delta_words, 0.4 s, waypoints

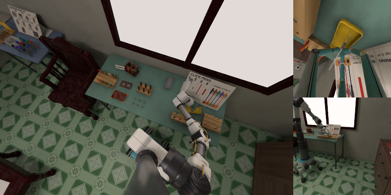R 482 1221 368, 61 79 -9, 16 -1 99, 4, tips 0 -15 199, 4 3 199, -4 4 199. Base. Head 39 69. Camera 2038, 0 93 36, 100 0 0

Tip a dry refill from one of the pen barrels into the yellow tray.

R left 1 down 2 tipnear 1 tipright 5 close 4t500506499i494495497m506496497 B500500500
